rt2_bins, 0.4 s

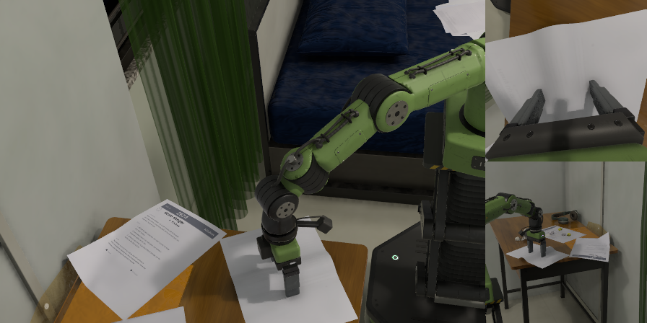R 408 -404 763, 0 0 -100, 87 49 0, 87. Camera 1195 -177 1832, -70 -25 -67, -24 97 -11

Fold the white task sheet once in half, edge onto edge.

0 128 128 129 128 128 128 36
